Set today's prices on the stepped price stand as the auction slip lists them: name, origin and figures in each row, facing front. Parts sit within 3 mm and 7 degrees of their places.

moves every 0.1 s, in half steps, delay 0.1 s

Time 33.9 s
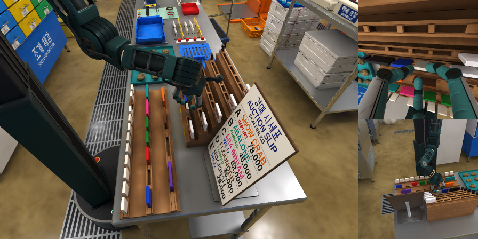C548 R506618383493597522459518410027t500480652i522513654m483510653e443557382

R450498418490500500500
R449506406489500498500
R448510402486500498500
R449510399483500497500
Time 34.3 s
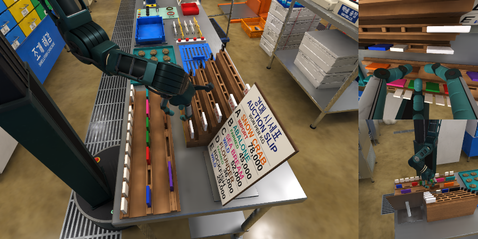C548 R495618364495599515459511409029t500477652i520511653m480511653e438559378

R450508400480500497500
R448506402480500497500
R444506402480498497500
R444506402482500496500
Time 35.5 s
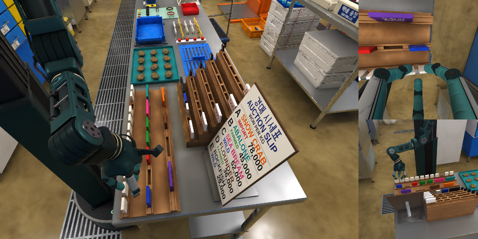C548 R462623302502598481459483410029t500477652i520511653m480511653e428553358

R484526472
R495514489
hold
R501500502
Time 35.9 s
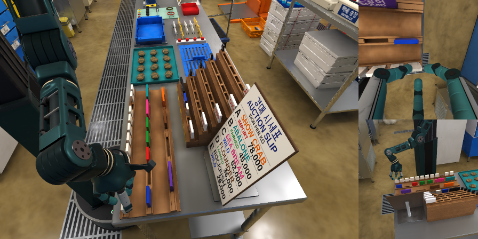C548 R460627298502598480459482410029t500477652i520511653m480511653e428551354

hold
hold
R500516500
R498532501
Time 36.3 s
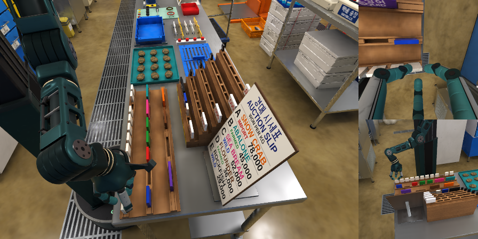C548 R460628299502598479459482410029t500477652i520511653m480511653e428551354

R498538501
R498534501t500503500i497498500m503498500
R497524502t500505500i495497500m505497500
Rt500505500i495497500
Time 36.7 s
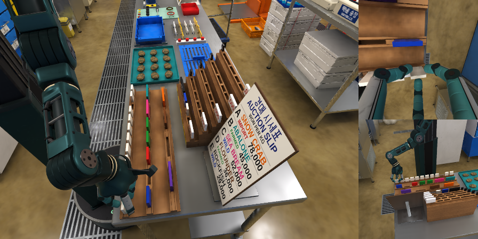C548 R460635299502598479459482410025t500480653i518510653m482510653e429549351

R498502501t500505500i494497500m505497500
Rt500505500i494497500m505497500
Rt500505500i494497499m505497500
Rt500505500i494497499m501499499
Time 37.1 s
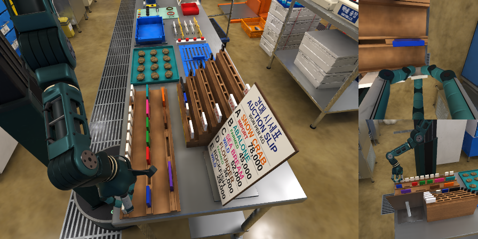C548 R460635299502598479459482410013t500485653i512507653m487508653e429549352

Rt500505500i494496499
Rt500506500i499499499
Rt500506499
Rt500506499
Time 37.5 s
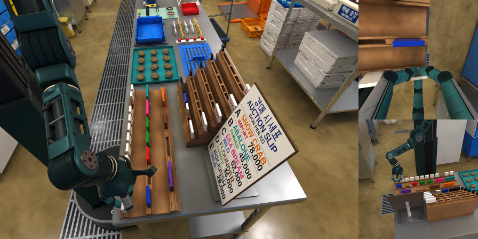C548 R460635299502598479459482410009t500491653i510506653m485509653e429550352

Rt500507496i489494495m510494495
R499498498t500512492i481489488m520489488
R500488500t500518488i475486483m527485482
R500480500t500517489i478488484
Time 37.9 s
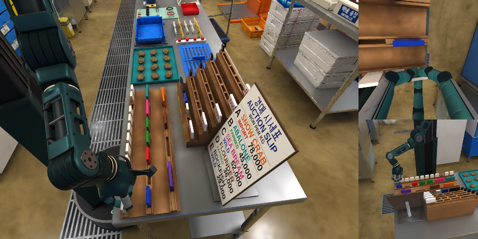C548 R460634299502598479459482410003t500493651i506503651m486508652e428550352

R501484502i479488485
hold
Rt500516490i478487484m525486483
hold
R499496498
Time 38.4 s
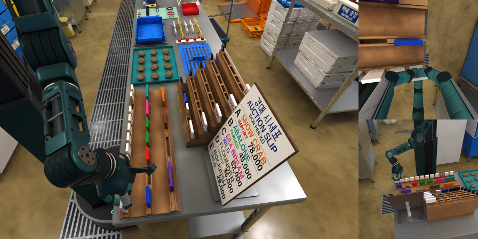C548 R460632299502598479459482410003t500493651i506503651m486508652e428551353

R498478501
R500456507
R508434521502500499500
R517424540504500502500
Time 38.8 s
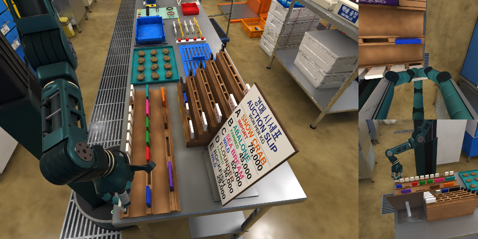C548 R460626300502598479459482410003t500493651i506503651m486508652e427553357

R530444565505500504500
R544474584507500502500
R553496597507500502500
R557504599507500502500
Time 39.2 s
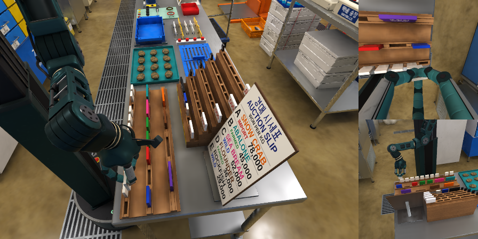C548 R467616314501599483460485410003t500493651i506503651m486508652e428558368

R558506604510500503500
R555504606510500503500
R554500604510498503500
R555498603508498501500
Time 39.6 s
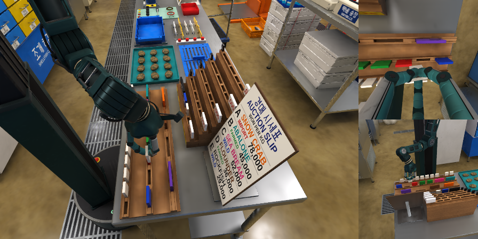C548 R479617336498599488460488409003t500493651i506503651m486508652e430561377

R557498602508500501500
R554502604508500501500
R553502603507500502500
R555504599507500502500
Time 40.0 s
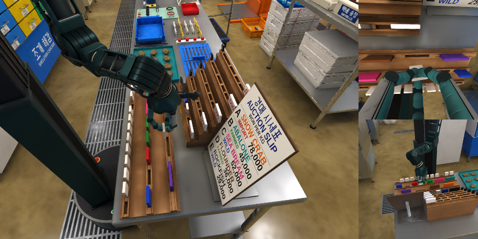C548 R490617358496600493461492408003t500493651i506503651m486508652e432561384

R562508581506500501500
R568516559506500501500m524486484
R564518533504500499500
R554516513
